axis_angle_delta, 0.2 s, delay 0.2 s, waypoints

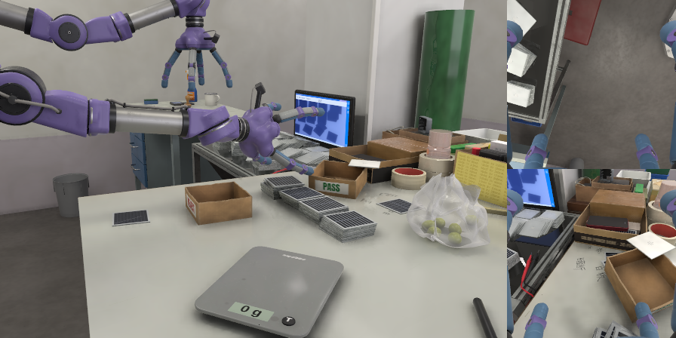R 943 -110 136, 90 37 -23, 12 -72 -68, 195, tips 0 -110 179, 110 0 178, 1 109 179, -110 0 179. L 777 305 260, 0 0 -100, -35 -94 0, 195, tips 0 110 179, 110 0 179, 0 -110 179, -110 0 179. Camera 464 -1159 361, 32 91 -26, 94 -33 0

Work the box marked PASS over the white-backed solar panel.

right position: -0.4 -0.1 -0.1; rotation: -0.30 0.93 -0.22 0.5; thumb: 0.0 -0.1 0.0; index: 0.0 0.0 0.0; middle: -0.2 0.3 -0.1; ring: 0.0 0.0 0.0
left position: 0.1 -0.1 0.1
